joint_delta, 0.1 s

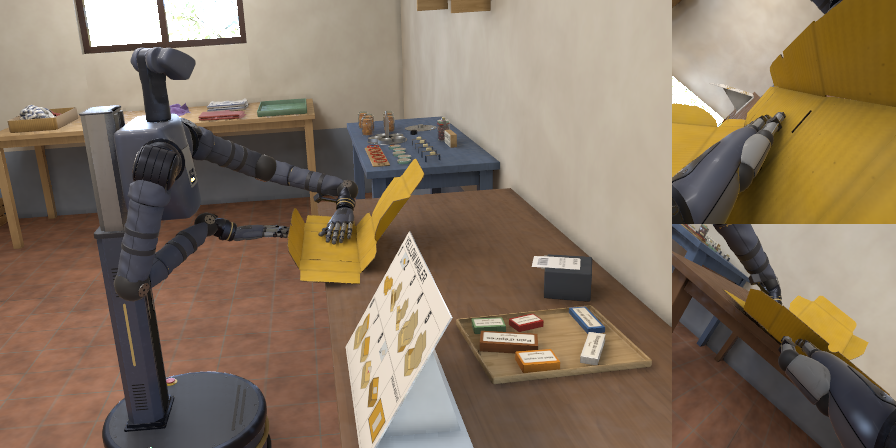R joints -21 5 -57 124 122 58 -134, 321 54 773, 45 10 -89, 87 17 46, 38, tips 59 94 70, 27 144 97, 5 151 105, -18 147 96, -40 123 85. L joints 55 31 -67 57 121 -76 -96, 542 126 746, -8 -32 -95, 24 91 -33, 31, tips 56 -103 75, 26 -144 96, 3 -154 101, -18 -146 97, -40 -123 85. Torso joints 631. Base. Camera 457 -2010 1517, 4 95 -31, 100 -6 -6

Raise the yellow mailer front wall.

R504498501501502499496503t500500500m497505493r498504493l500500500 L503499486505477508505485t499499499i503509509m503510510r500499499l500500500 B500500500
